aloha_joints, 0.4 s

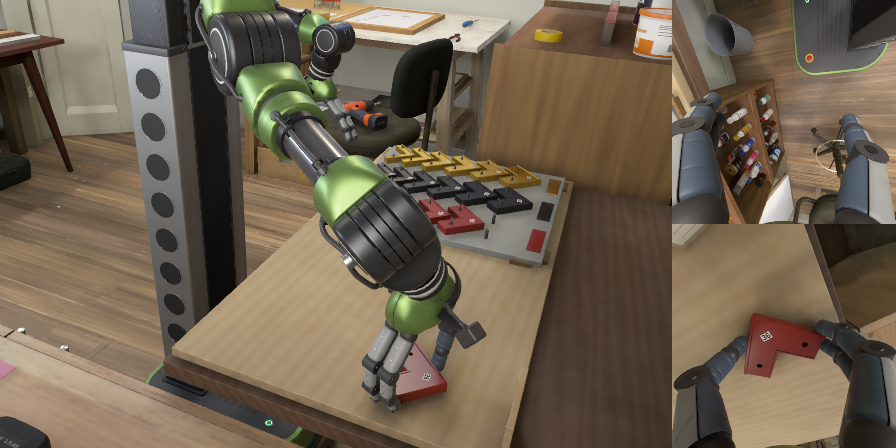R joints 38 41 39 39 -91 74, 593 -528 929, 0 0 -100, -42 -91 0, 75, tips 0 -48 145, 12 42 147, -12 47 147. L joints -11 -51 133 1 -106 -3, 137 201 917, 25 -10 -96, -94 22 -27, 126, tips 0 75 145, 12 -74 147, -12 -74 147. Torso joints 762. Base. Camera 713 -1052 1420, -35 81 -48, 91 41 3
[-0.193, -0.889, 2.314, 0.013, -1.849, -0.052, 1.00, 0.000, 0.075, 0.145, 0.012, -0.074, 0.147, -0.012, -0.074, 0.147, 0.655, 0.722, 0.682, 0.675, -1.582, 1.293, 0.60, 0.000, -0.048, 0.145, 0.012, 0.042, 0.147, -0.012, 0.047, 0.147, 0.762, 0.000, 0.000, 0.000]

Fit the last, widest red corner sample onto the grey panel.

[-0.190, -0.889, 2.314, 0.012, -1.849, -0.056, 1.00, 0.000, 0.075, 0.145, 0.012, -0.074, 0.147, -0.012, -0.074, 0.147, 0.564, 0.559, 1.084, 0.696, -1.709, 1.514, 0.48, 0.000, -0.041, 0.145, 0.012, 0.039, 0.147, -0.012, 0.038, 0.147, 0.762, 0.000, 0.000, 0.000]
